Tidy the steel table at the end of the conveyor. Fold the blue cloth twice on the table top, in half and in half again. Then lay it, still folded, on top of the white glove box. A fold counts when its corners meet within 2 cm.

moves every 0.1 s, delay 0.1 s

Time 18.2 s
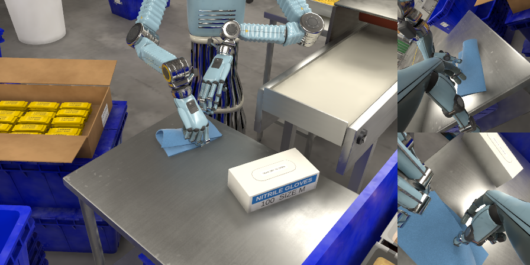C537 R496711520469590532561545435015t516562629i516618627m507569581r490563570l479561559e451657593 L516699558526596507554479582108t516477626i525345627m506345628r489344622l472344603e601649595

R503489498492500492500t500502498l501500502 L492511501
R503483498491500491500t500502499l501500502 L492511501
R494483500492500491500 L494507501
R481487502493499493500l501500502
R473492502494499494500
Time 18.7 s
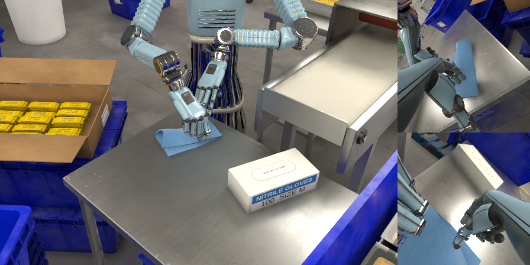C537 R497705518483597518567524429017t517559627i516617628m507570582r491563572l480561562e443661600 L512705559526596507554479582108t516477626i525345627m506345628r489344622l472344603e596652596

R471496502494499494500 L500500500
R471501502495499495500r500500499
R473504502496500496500
R476507502498500497500
R478509501498500498500
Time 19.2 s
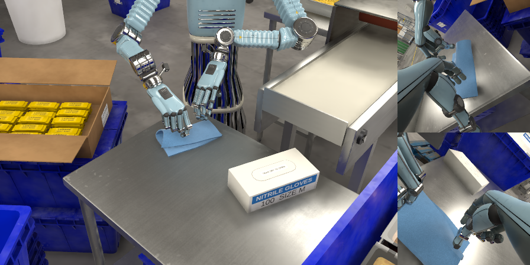C537 R482704519493600507569510429017t517560627i516617628m507570582r491563572l480560563e433663610 L511705559526596507554479582108t516477626i525345627m506345628r489344622l472344603e596653596

R481510501498500498500
R483511502498500498500
R488508501
hold
R499501500500500500500
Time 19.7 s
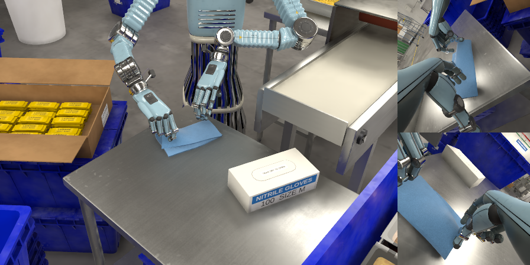C537 R472709520497600503570504429017t517560627i516617628m507570582r491563572l480560563e430664615 L512705559526596507554479582108t516477626i525345627m506345628r489344622l472344603e596653596

hold
Rt499499500i500502500
R500499501502498502500t499498500i500504500 L503500499
R499499501504495504500t499499500i500502500 L507501495
R498499500506493506500t500496500i500504500 L510503493
